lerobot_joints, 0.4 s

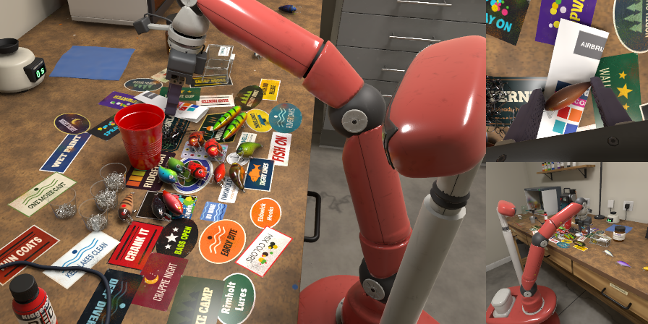R joints -9 16 29 53 -3 98 -22, 481 260 917, 14 22 -97, 85 -53 0, 56. Torso joints 178. Camera -251 627 1401, 63 -47 -62, -59 -81 3
{"j1.pos": -9.3, "j2.pos": 16.4, "j3.pos": 29.4, "j4.pos": 53.0, "j5.pos": -2.7, "j6.pos": 98.3, "j7.pos": -21.8, "grip.pos": 51, "t1.pos": 177.5}

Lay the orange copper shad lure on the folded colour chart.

{"j1.pos": -9.4, "j2.pos": 16.5, "j3.pos": 29.4, "j4.pos": 52.9, "j5.pos": -2.8, "j6.pos": 98.4, "j7.pos": -21.7, "grip.pos": 47, "t1.pos": 177.5}
